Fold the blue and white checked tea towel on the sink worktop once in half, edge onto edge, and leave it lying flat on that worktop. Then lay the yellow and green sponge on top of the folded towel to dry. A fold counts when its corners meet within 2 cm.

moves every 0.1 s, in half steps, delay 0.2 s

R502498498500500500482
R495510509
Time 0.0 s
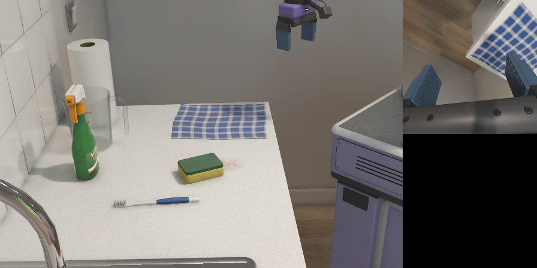C528 R558619593500600500428500431094e636498596

R483530524500498502466
R470550538
R461566547500498500482
R460576551500496500500
R462582551500496500491
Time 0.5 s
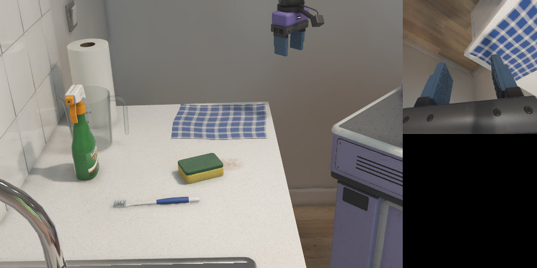C528 R552629600500600500428500430039e623501598

R465584546
R469586540500498502500
R477576531500496502500
R483562522
R490540513
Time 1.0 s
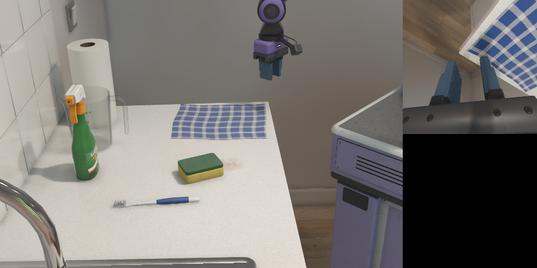C528 R543652613500600500431500428030e598513605

R498516504
hold
hold
hold
R502498500
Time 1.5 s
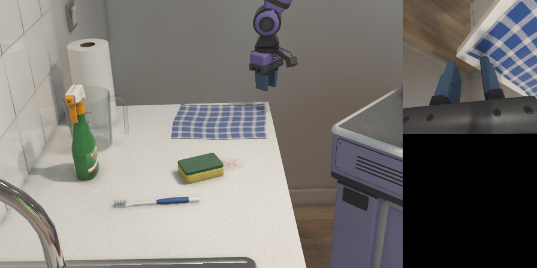C528 R542658615500600500431500428030e594517606

hold
R502496500
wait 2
R502502500
R498516502
R497532504
R495544505
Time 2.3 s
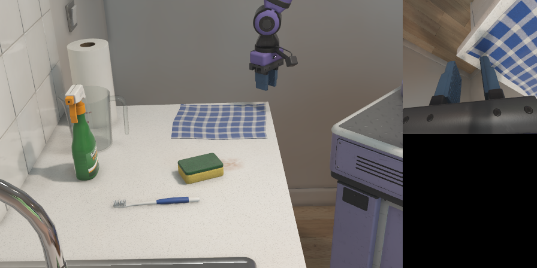C528 R542658615500600500431500428030e592518607

R495552505
R496548502
R500538500
R502524500
R502516498
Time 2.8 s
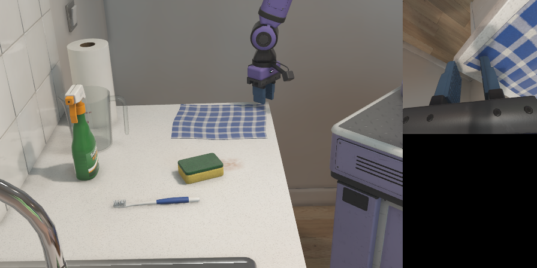C528 R540671616500600500431500428030e582526609

R500514496
R497512494502498500492
R495512493
R495512491502500498487
R495512491
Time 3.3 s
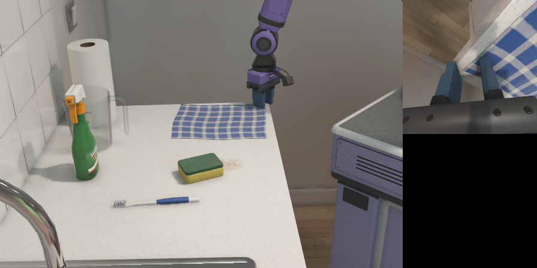C528 R539673616499600500432499427021e582527609

R495512491502500498493
R497512492500500500494
R502514496500500500495
hold
hold
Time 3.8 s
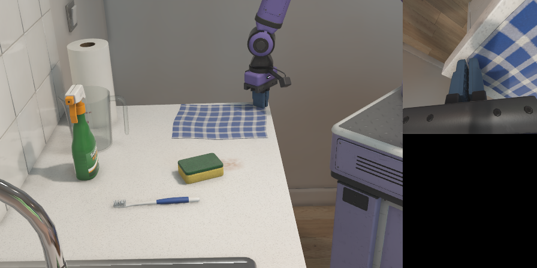C528 R538673614499600499431499427004e581527608

hold
R502510498
R502498496
R497480492
R488462481
R481452474
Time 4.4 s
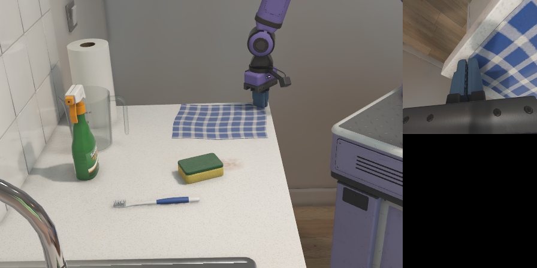C528 R537671613500600500431500427002e582526607

R486468482
hold
hold
hold
R490480487
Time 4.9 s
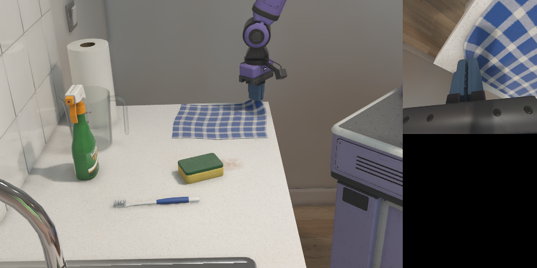C528 R534665610500600500431500427002e585523604

R477464473502498500500
R465456462502494500500
R455454457502490502500
R447456448502484502500
R446462436504476502500
R455468429506462503500
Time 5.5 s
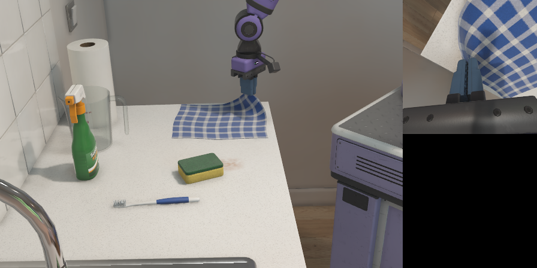C528 R525655602499600501436500423002e588521597

R468474419511448505500
R492484414515432504500
R514492412518416502500
R537500423518418502500
R553508439518428500500
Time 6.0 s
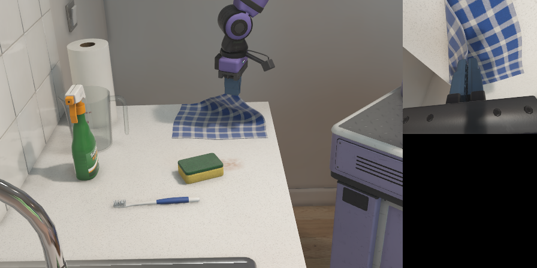C528 R516649581495599509479508402002e589521585

R560512461516442498500
R556514479512458497500
R543524489510466497500
R527538493508474497500
R517552492506480497500
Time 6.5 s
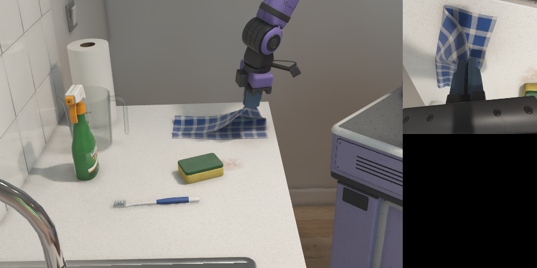C528 R529652568488598519535522409002e593519577

R511556489506482499500
R510548485504486500500
R510540485504492500500
R510528487502496500500
R509518491
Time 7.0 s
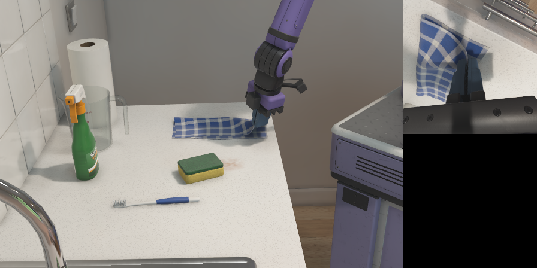C528 R532666565487597521551525418002e587526568

R505508495
hold
R502498500500498500500
hold
hold
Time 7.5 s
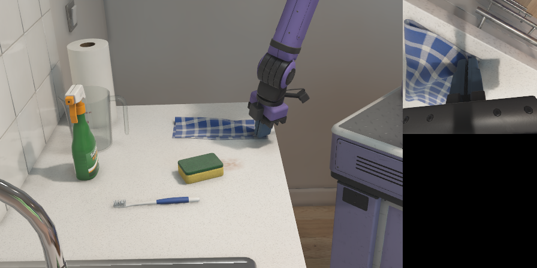C528 R533670564487597522552526419002e586528566

R502498500500500502522
hold
R504498500500500500500
hold
R504498498
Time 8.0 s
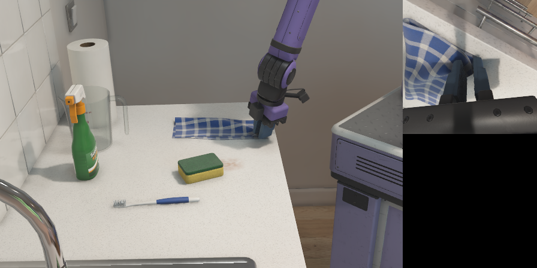C528 R533670564486597522552526419024e586528565

R509498487
R516496478
R517492476
R516486478
R510472481
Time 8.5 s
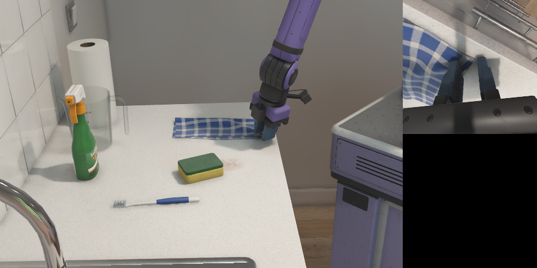C528 R535670560486597522553526419024e588527563

R500456482498502500508
R483442472496504498500
R465440460494506497514
R447448448491508495500
R434460439489508495513
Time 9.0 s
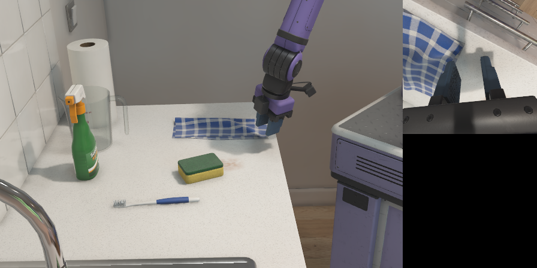C528 R534659554487597520551524417041e592522568

R426474434487510495500
R424486433487510493513
R422494435487510493500
R420502435487510493513
R422510437489510495500
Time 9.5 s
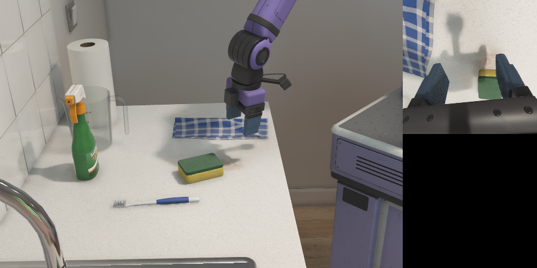C528 R514651537494599510544512411072e581531570

R428514440489508495504
R442518449492506497500
R457518463494506497500
R479510478496504498500
hold
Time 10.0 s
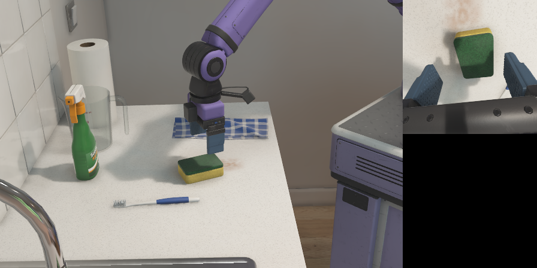C528 R494655522500600502537502407089e568548567

hold
hold
hold
hold
R504516500
R504534502
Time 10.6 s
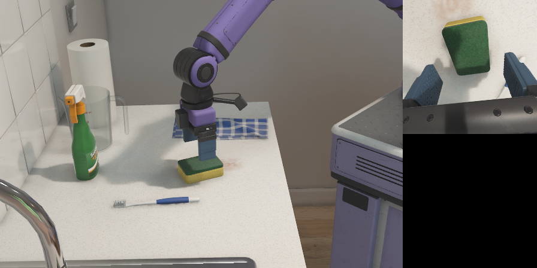C528 R492656521500600500536500407089e567549567

R502544502
R502546502
R504538500
R504528500500500500492
R502518500
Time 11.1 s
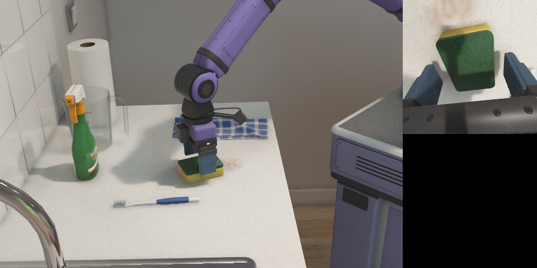C528 R492668521500600500536500407089e564554565

R502510500
hold
hold
R502498502500500500469
hold
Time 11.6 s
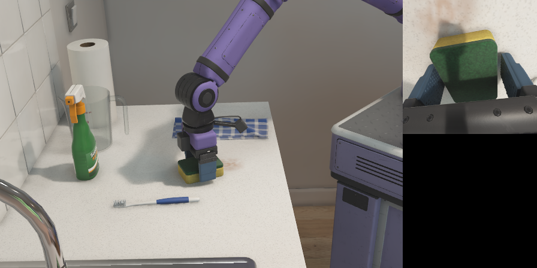C528 R492671521500600500536500407081e563556565

hold
hold
R504494500
R504480500
R502464502
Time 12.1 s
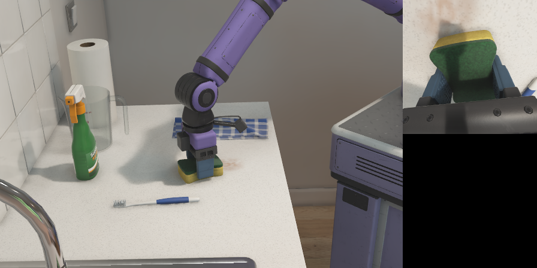C528 R492671521501600500536500407053e563556565

R505450511
R509448521
R506466517
hold
hold
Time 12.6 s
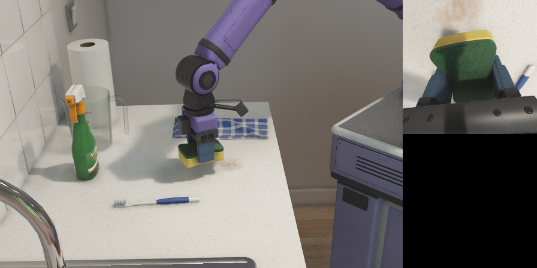C528 R493661524500600500536500407053e566549568

hold
R509488523500504502500
R514480551500508502500
R519478574500510500500
R525484588500512500500
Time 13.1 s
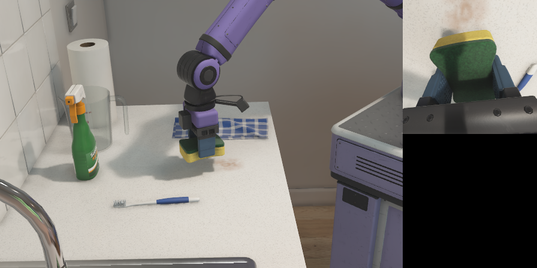C528 R494659530500600500533500406053e568545571

R526488598500514500500
R526492598500514500500
R523502596500514500500
R523510596500514500500
R523522592500514500500
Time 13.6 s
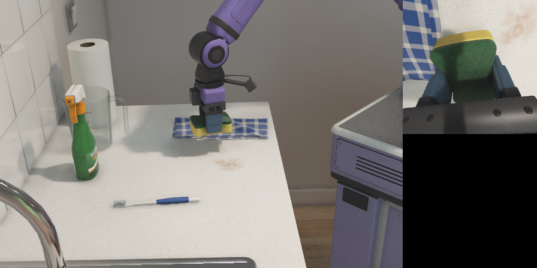C528 R501657555500600500521500402053e573536584

R522534582500512500500
R518540564500510500500
R512542547502508500500
R507534523
R505524511
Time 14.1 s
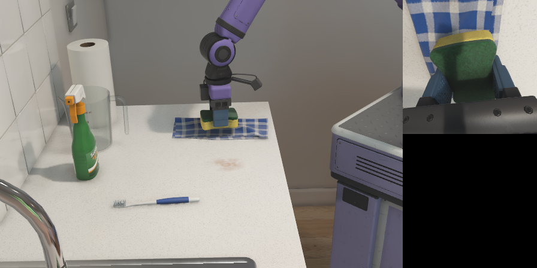C528 R506666575500600500511500401053e572536593

R505510505500500500500
R502502502
hold
hold
R502498500500500500524
hold
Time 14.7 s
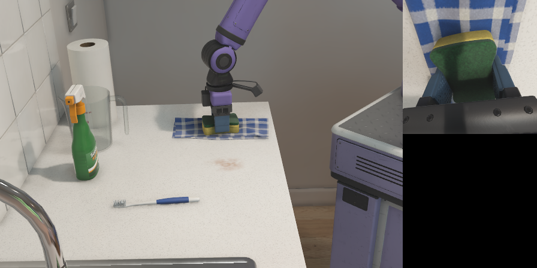C528 R506670577500600500510500401053e570538594

hold
hold
R502494500
R502476500
R504456500
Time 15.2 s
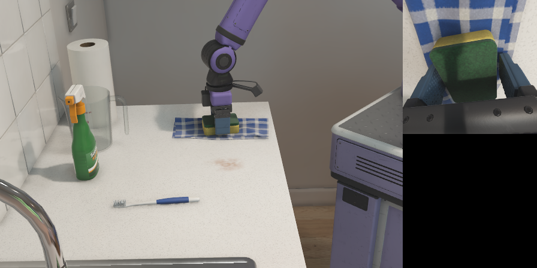C528 R506670577500600500510500401077e570538594

R508436499
R514426500
R522416501
R533414504
R545418507
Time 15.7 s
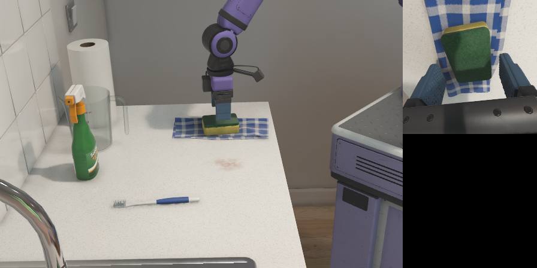C528 R508655577500600500510500401077e580527595

R555428508
R557444507
R555462508
R535480504
R512492501
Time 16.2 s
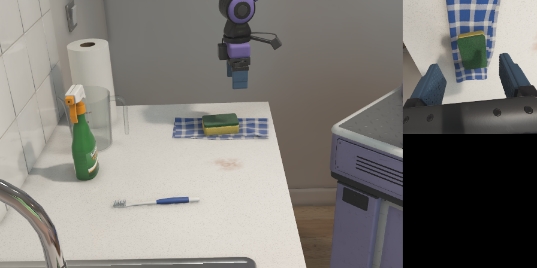C528 R521636579500600500510500401077e597514597

hold
hold
hold
hold
hold
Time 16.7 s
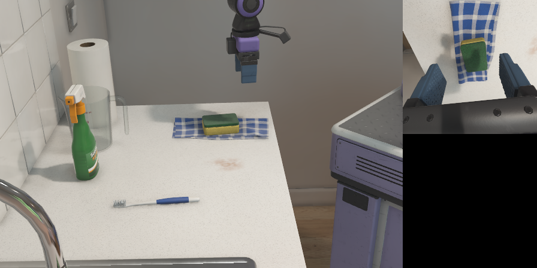C528 R524635579500600500510500401077e598513597

hold
hold
hold
hold
hold
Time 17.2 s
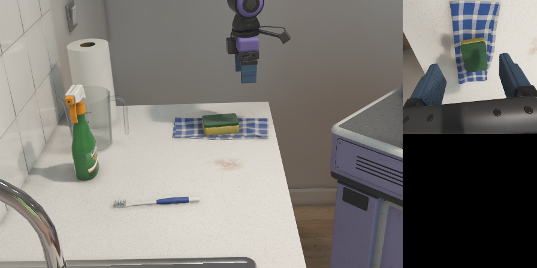C528 R524635579500600500510500401077e598513597

done
